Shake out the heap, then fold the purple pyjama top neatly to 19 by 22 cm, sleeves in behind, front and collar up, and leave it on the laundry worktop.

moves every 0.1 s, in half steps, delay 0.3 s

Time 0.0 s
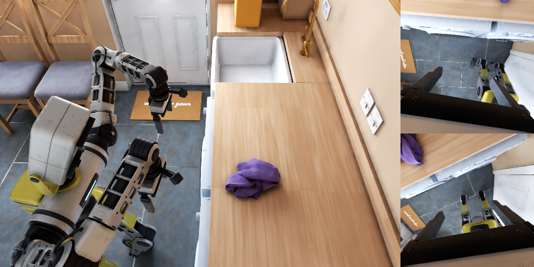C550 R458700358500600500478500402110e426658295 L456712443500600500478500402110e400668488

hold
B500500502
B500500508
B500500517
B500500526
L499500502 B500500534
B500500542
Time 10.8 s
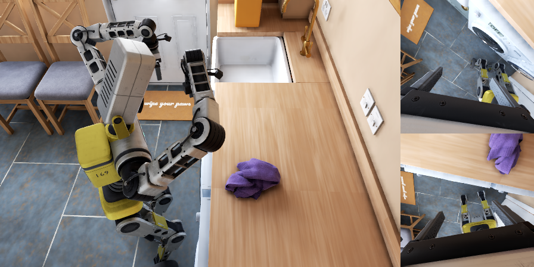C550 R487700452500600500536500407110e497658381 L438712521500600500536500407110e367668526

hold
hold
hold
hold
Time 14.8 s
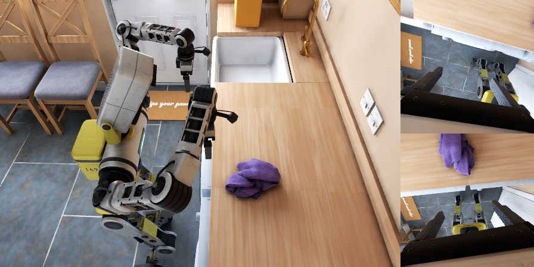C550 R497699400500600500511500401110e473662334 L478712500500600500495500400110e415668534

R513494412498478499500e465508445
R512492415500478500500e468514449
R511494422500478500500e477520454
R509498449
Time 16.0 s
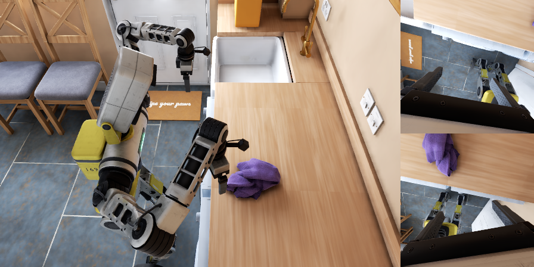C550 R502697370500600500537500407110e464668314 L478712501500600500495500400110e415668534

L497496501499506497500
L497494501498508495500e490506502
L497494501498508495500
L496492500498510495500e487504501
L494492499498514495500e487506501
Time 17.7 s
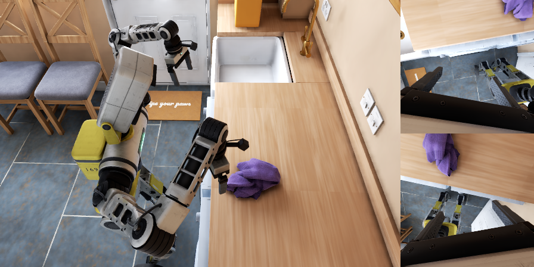C550 R502697370500600500537500407110e464668314 L473704501522597490451502413110e402681537

L486486496505538478500e486540507
L485486493508538477500e489540506
L486486492508540477500e489540506
L486486492509542475500
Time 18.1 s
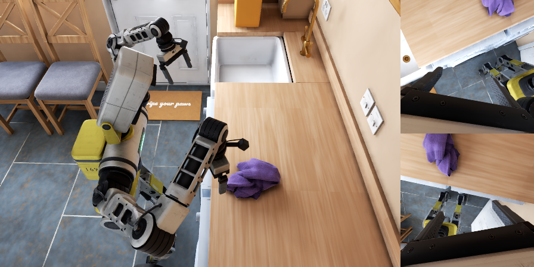C550 R502697370500600500537500407110e464668314 L470700500533593484431512429110e397689538

L486486492510542474500
L486486492513542471500
L485486489516544470500e504546506
L485486489517544468500e508546506
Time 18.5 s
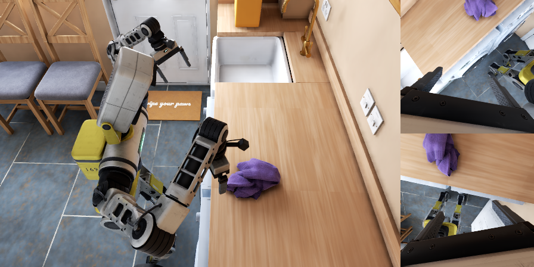C550 R502697370500600500537500407110e464668314 L466697498544587478416531454110e396698539

Re502500501 L486486487518544469500e513546506
L486486487521544468500e515544507
L486488487524544465500e518540504
L485488485525544463500e520544505
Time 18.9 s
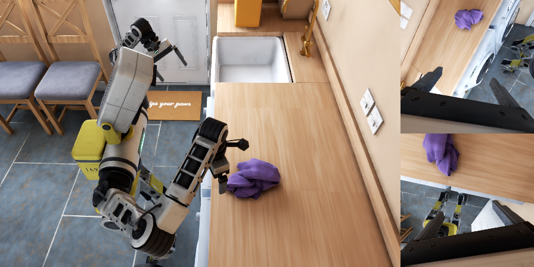C550 R502697370500600500537500407110e464668314 L463694496555578471417554487110e397708540

L485486485527542464500e522538505
L486486483526538466500e534528507
L485482476519534471500e543520511
L485474469499518488500e561498516
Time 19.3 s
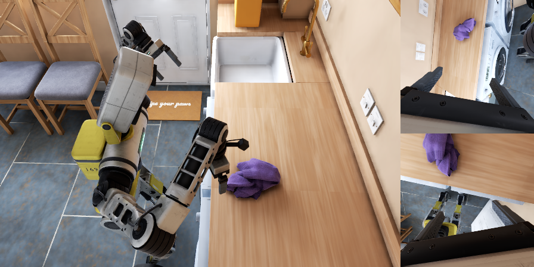C550 R502697370500600500537500407110e464668314 L460692493563569465433572520110e400715541

L491472467479498513500e569468518
L494474469469484530500e559454515
L496480474467476535500e549454509
L497482477466472537500
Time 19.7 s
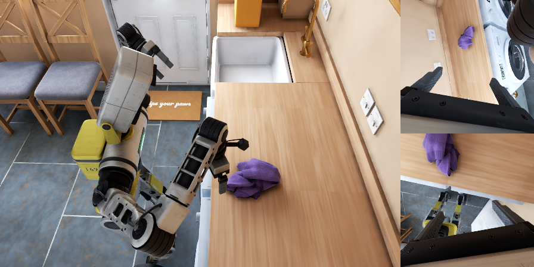C550 R501697370500600500537500407110e464669314 L457687488568560458455579541110e409718543

L501484478467470540500
L504484477470470542500
L506484476472470542500
L509486475474468543500
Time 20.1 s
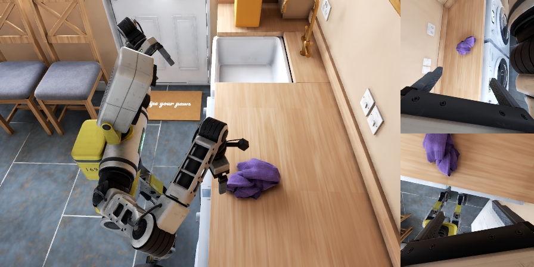C550 R502697370500600500537500407110e464669314 L456683482560565453432572514110e421709545

L516486474476468544500
L525486469477468547500
L539488463478464549500
L555492455482462551500
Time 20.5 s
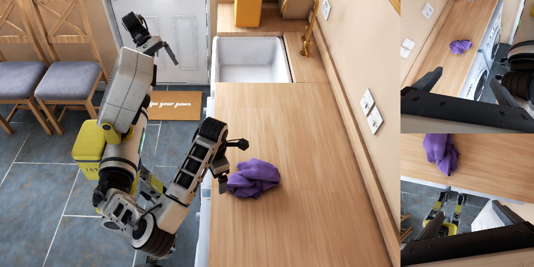C550 R502697370500600500537500407110e464669314 L457679477549572451413546483110e432699545

L575500446487462553500
L588512441492462553500e572460462
L596528438496462549500e570466457
L598544437504462541500e569474454
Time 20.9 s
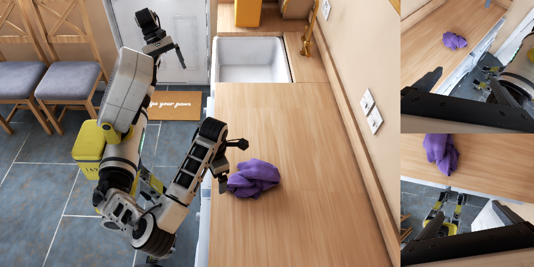C550 R501697370500600500537500407110e464669314 L467677468531581450413504451110e449688538

L598558439508464536500e568482451
L592570442510464531500e563490452
L585578448512466527500e557492451
L575584455516468523500e553496451
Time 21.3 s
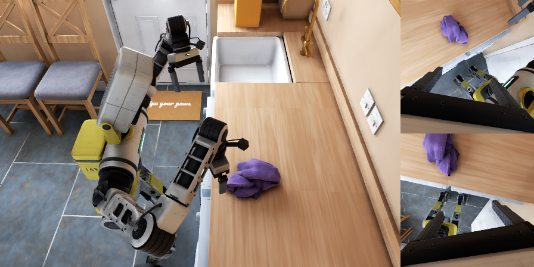C550 R502697370500600500537500407110e464669314 L488684454514589457434476429110e465682528

L566586460518470519500e548498451
L557584466518472514500e543502453
L549582474519474511500e538504455
L543578478518476508500e532504457
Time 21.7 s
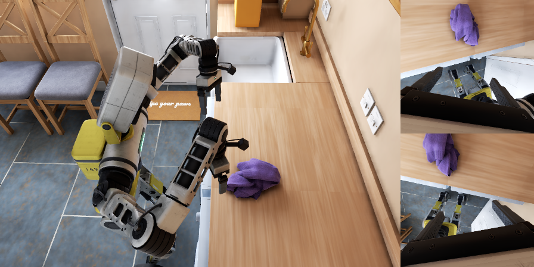C550 R502697370500600500537500407110e464668314 L505701443504595470459474413110e477680517

L537574481517480506500e528506462
L531568485516482503500e524506465
L525560489514484502500e521506468
L521552492513486501500e517506472
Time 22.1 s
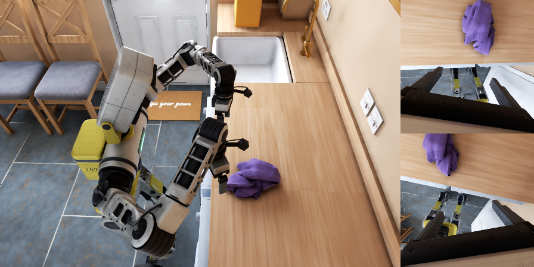C550 R502697370500600500537500407110e464668314 L514717437500598482477483404110e483681510

L518544495512490499500
L514536498509492500500
L510528498507494499500
L507520499507496499500
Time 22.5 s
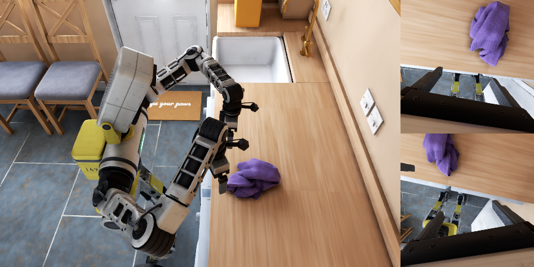C550 R502697370500600500537500407110e464669314 L520730435499600493489493401110e487682502

L503510499
L500504500
hold
hold
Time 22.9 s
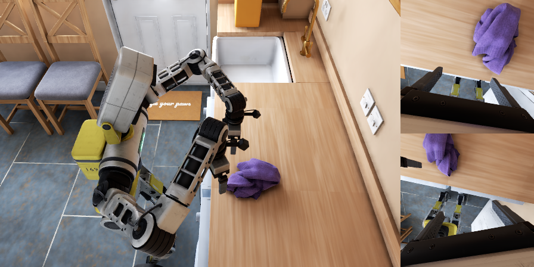C550 R502697370500600500537500407110e464669314 L523737434500600500494500400110e490684499

hold
L515528487500500500480
L529556476500498500460
L532568473e522530466
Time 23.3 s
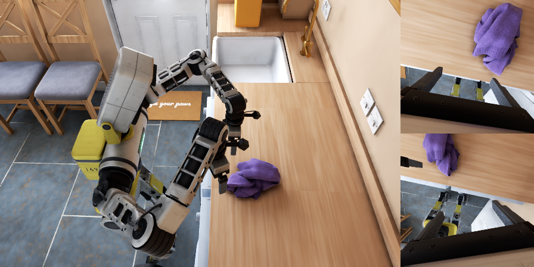C550 R502697370500600500537500407110e464669314 L523737434500600500494500400110e490684499

L529566476500500500480e518528469
L523564482e513526475
L518564488
L514564493
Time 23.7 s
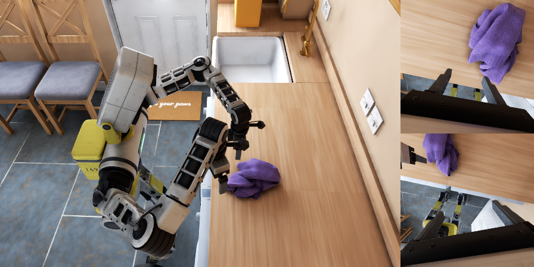C550 R502697370500600500537500407110e464668314 L529750429500600500495500400050e494690492

L509564495
L506558496
L505550498
L503534499
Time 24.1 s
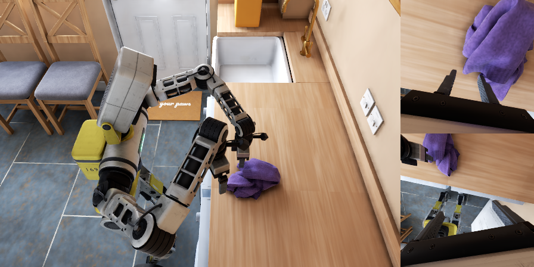C550 R502697370500600500537500407110e464669314 L532764427500600500494500400050e496697489

L500522500
L500514500
L500512500
hold
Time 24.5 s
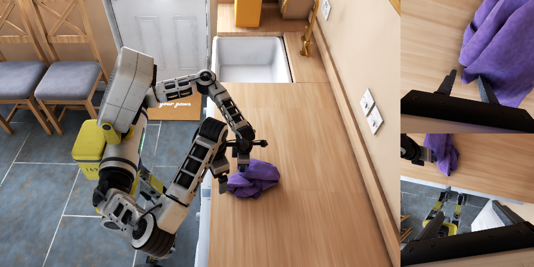C550 R501697370500600500537500407110e464669314 L533772427500600500494500400050e497702488

hold
L499506502501500503490
L499504502501500503482
L499504502
hold
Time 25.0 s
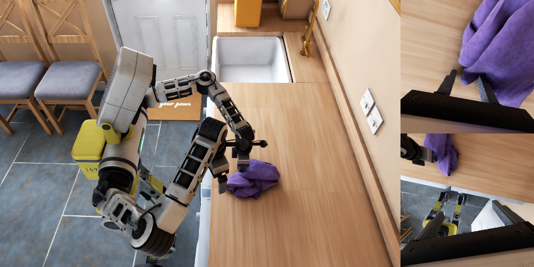C550 R501697370500600500537500407110e464669314 L533772426501600499494499400050e497702488

L498504504502500501490
L498504504502500501490
hold
L499504502502500501490
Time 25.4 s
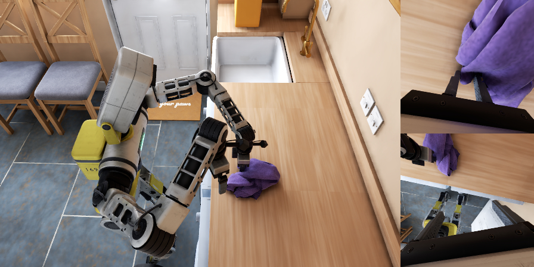C550 R501697370500600500537500407110e464669314 L533772426500600499494499400032e497702488

L499504502502500501490
hold
L498504504502500501503
L498504504502500501496
